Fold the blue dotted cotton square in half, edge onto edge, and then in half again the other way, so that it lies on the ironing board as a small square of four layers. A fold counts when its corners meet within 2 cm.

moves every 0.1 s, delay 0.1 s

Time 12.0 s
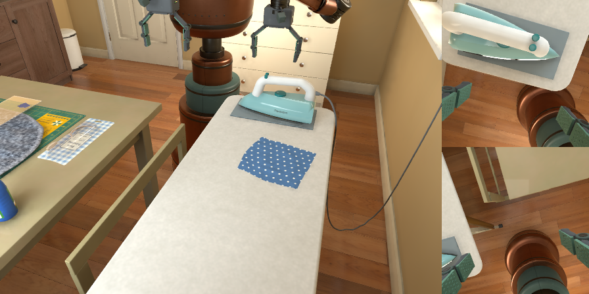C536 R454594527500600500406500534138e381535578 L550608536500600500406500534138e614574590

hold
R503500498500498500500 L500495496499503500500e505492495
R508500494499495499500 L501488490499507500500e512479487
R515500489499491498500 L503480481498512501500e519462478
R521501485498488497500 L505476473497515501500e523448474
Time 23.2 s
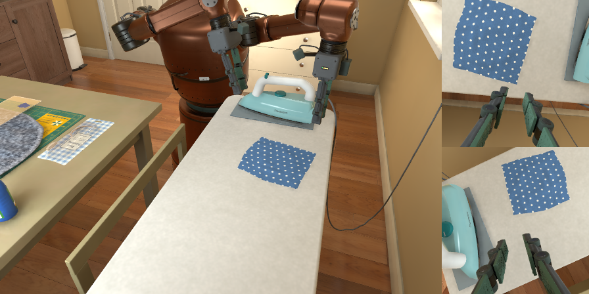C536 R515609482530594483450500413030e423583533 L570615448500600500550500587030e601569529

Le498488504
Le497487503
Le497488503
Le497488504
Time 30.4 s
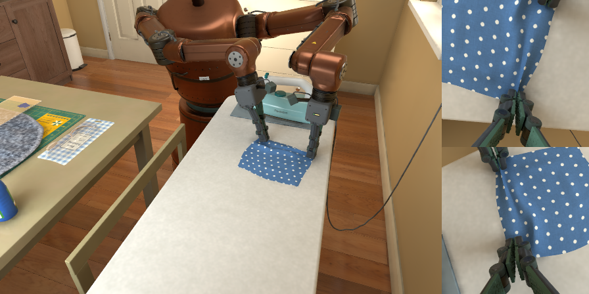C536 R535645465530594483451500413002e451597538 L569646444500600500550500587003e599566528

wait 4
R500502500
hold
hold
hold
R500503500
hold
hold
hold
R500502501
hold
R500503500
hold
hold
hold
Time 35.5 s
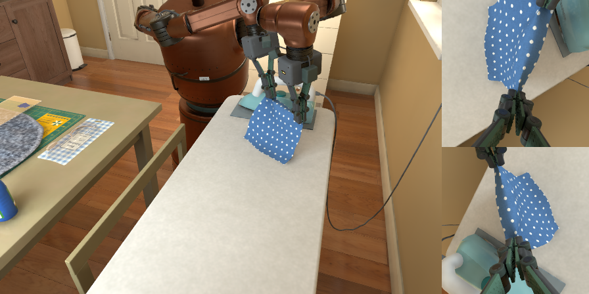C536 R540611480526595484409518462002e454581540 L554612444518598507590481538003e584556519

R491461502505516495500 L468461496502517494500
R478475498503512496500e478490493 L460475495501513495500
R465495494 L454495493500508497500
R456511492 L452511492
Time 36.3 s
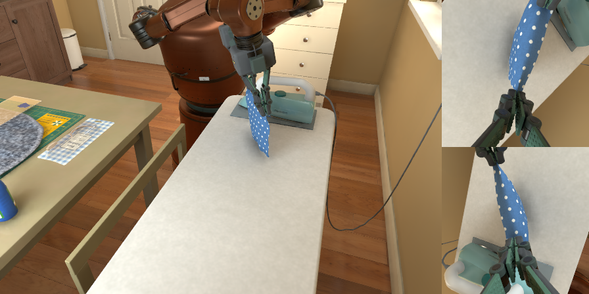C536 R521606478528595483405525482002e438581535 L527606439526597505595474518003e562550510

R455531492499500509500 L456531492498500509500
R460536493499500510500 L460536493498500510500e492512491
R465541494499500510500 L465542494498500510500e496514491
R469544495499500509500 L469544495498500510500e499513493
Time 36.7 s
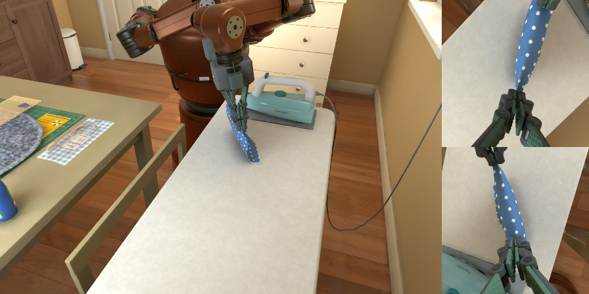C536 R506616475518597482403515482002e427588533 L512617437516599503597484518003e556553506

R471543495498500509500 L471543495498500510500
R471539495498500509500 L471539495498500509500
R472532496499500508500 L471532495498500508500
R473526496499500507500 L474525495498500507500
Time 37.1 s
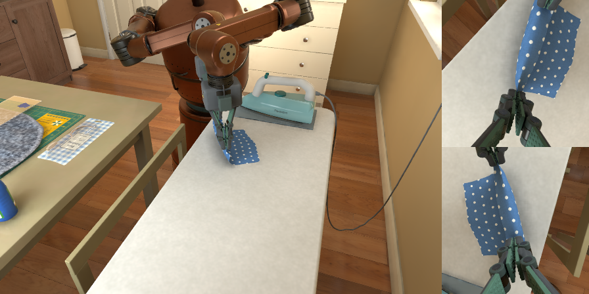C536 R496631474508598480402504482002e420596532 L502631435506600501598494518003e555558503

R481516497 L482515497
R491507499500500502500
hold
hold
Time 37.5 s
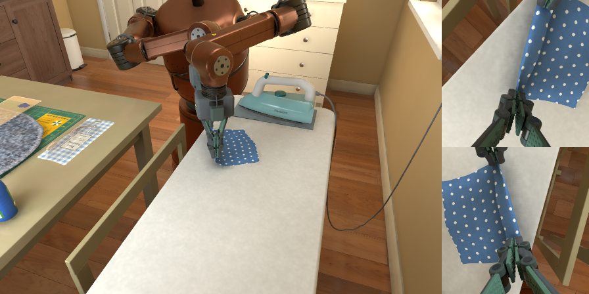C536 R490636473504598479402500482002e416600532 L496637434501600500598499518003e553562501

hold
R507497502 L508498502
R515495504500499500500 L516496504500499500500
R524494505 L526494506e521494509
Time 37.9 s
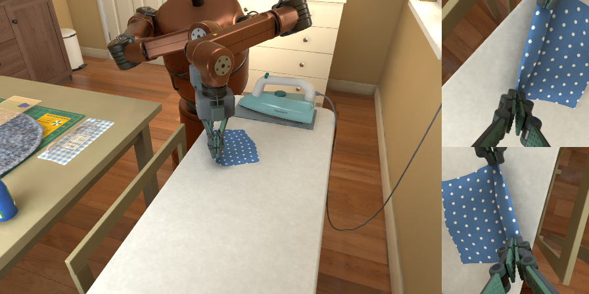C536 R491636473504598480402500482002e417599532 L497637434501600500598499518002e554562502

R529495506500498500500 L531494506500498501500
R532497507499498500500 L535497507500498501500
R534501508499497500500 L538501508500497500500
R534506507 L538506508
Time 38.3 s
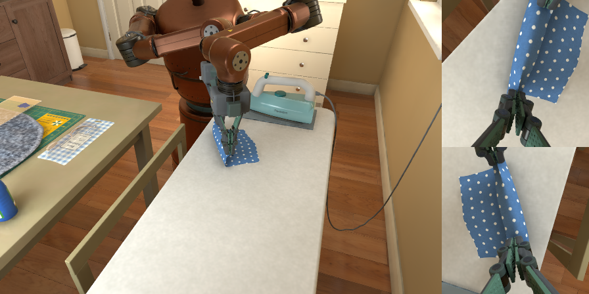C536 R501634475504598480402500480002e424597533 L508635436500600500598500520002e562560505

R532510506500498500500 L536511508500498500500
R527515506500498499500 L529515506500498500500
R520519505 L522519505e515504506
R512520503e505509500 L513519503
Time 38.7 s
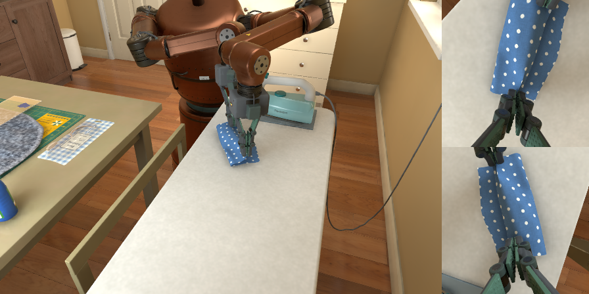C536 R512639477504598480403500477002e434598534 L520640438500600500597500523002e574562509

R507518502499499500508 L507517502500499500508
R505511501 L505511502
R505506502500499500518 L506507502500500500517
R506503502 L507503502
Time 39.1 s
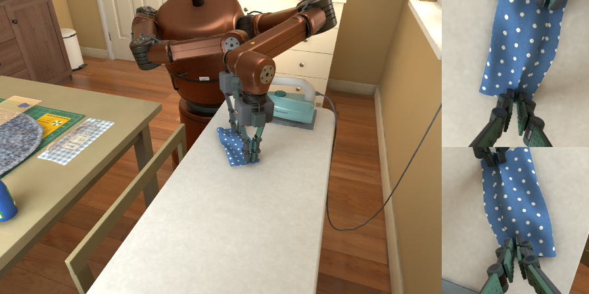C536 R514644477504598479403499476010e435600534 L522645438500600500597500524013e575563509

R506502502500500500515 L507502502500500500513
R507501503 L507501502
R507500503 L507501502
L505501502
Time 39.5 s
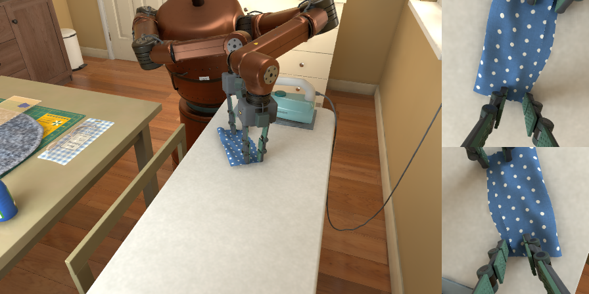C536 R517645478504598480403499476030e438600534 L525645439500600500597501524030e577564510

hold
R501500500
hold
hold
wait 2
